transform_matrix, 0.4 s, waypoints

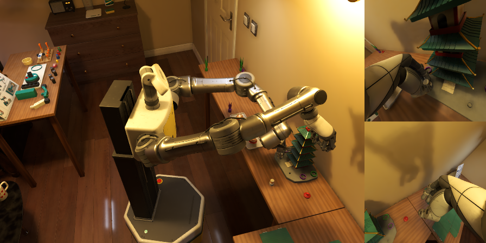R 778 -135 1121, 8 10 -99, 75 -66 0, 27, tips 15 29 134, 25 72 135, 7 73 135, -11 44 71. L 686 50 831, 18 -4 -98, -31 -95 -2, 9, tips 16 -37 134, 26 -62 135, 7 -63 135, -11 -46 60. Base. Camera 424 -972 1995, -17 71 -68, 98 16 -8
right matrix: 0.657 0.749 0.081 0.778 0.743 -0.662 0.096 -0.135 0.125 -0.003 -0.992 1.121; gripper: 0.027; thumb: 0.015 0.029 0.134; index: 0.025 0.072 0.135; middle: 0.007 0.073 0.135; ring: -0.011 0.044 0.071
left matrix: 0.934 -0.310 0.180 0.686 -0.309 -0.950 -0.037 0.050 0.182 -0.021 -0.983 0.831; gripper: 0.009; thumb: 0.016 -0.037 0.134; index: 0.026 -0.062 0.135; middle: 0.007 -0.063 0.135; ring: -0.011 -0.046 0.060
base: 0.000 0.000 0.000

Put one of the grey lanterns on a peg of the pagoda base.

right matrix: 0.657 0.749 0.081 0.778 0.743 -0.662 0.094 -0.135 0.124 -0.002 -0.992 1.121; gripper: 0.028; thumb: 0.015 0.028 0.134; index: 0.025 0.073 0.136
left matrix: 0.934 -0.310 0.178 0.686 -0.309 -0.950 -0.037 0.050 0.181 -0.020 -0.983 0.829; gripper: 0.011; thumb: 0.016 -0.036 0.134; index: 0.026 -0.063 0.135; middle: 0.007 -0.064 0.135
